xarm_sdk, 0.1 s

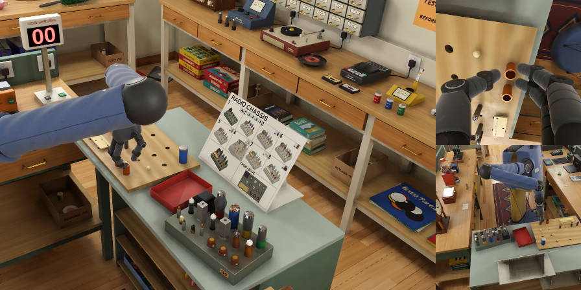R 470 -596 87, 9 2 -100, -70 71 -5, 26, tips 0 -25 176, 15 24 178, -15 23 178. Base. Camera -1025 -982 1127, 85 3 -53, 8 -99 6
arm.set_servo_cartesian([470.0, -595.9, 87.4, -177.3, 4.5, -135.3])
arm.set_gripper_position(146)
arm.move_thumb(0.0, -25.1, 176.3)
arm.move_index(15.2, 24.1, 178.5)
arm.move_middle(-15.2, 23.3, 177.5)
base.move(0.0, 0.0, 0.0)

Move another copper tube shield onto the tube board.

arm.set_servo_cartesian([444.4, -625.4, 113.6, -178.0, 4.4, -137.1])
arm.set_gripper_position(150)
arm.move_thumb(0.0, -24.9, 176.2)
arm.move_index(15.2, 23.6, 178.4)
arm.move_middle(-15.2, 23.0, 177.4)
